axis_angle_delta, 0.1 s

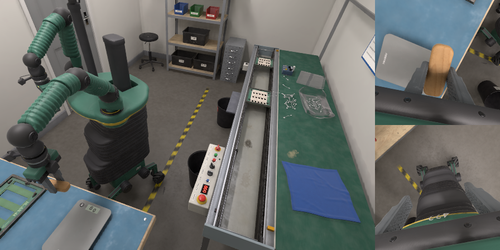R 295 -14 290, 0 0 -100, 0 -100 0, 100. L 499 519 301, -1 0 -100, -83 -55 1, 35. Base. Camera 515 1160 1011, -57 -48 -66, -67 74 4

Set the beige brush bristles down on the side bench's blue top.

right position: -0.2 0.0 0.1; rotation: -0.68 -0.73 0.07 0.2
left position: -0.2 0.0 0.1; rotation: -0.43 -0.90 0.06 0.4; gripper: 2.2
base: 2.6 -0.9 -3.5
